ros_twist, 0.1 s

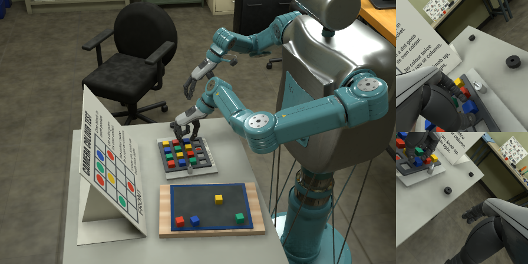R 353 -323 78, -11 0 -99, 99 0 -11, 96, tips 15 -12 123, 21 106 124, 4 106 125. L 480 -115 38, 0 0 -100, -100 7 0, 14, tips 15 -27 124, 16 -66 125, 7 -45 63. Base. Camera 837 1112 1024, -25 -76 -60, -95 30 2

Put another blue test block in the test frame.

right_twist: {linear: {x: 0.000, y: 0.000, z: 0.000}, angular: {x: 0.00, y: 0.00, z: 0.00}}
right_gripper: {position: 0.096}
right_thumb: {thumb_x: 0.000, thumb_y: 0.000, thumb_z: 0.000}
right_index: {index_x: 0.000, index_y: 0.000, index_z: 0.000}
right_middle: {middle_x: 0.000, middle_y: 0.000, middle_z: 0.000}
left_twist: {linear: {x: -0.003, y: 0.000, z: 0.013}, angular: {x: 0.00, y: 0.00, z: 0.00}}
left_gripper: {position: 0.014}
left_thumb: {thumb_x: 0.000, thumb_y: 0.000, thumb_z: 0.000}
left_index: {index_x: 0.000, index_y: 0.000, index_z: 0.000}
left_middle: {middle_x: 0.000, middle_y: 0.000, middle_z: 0.000}
cmd_vel: {linear: {x: 0.000, y: 0.000}, angular: {z: 0.00}}
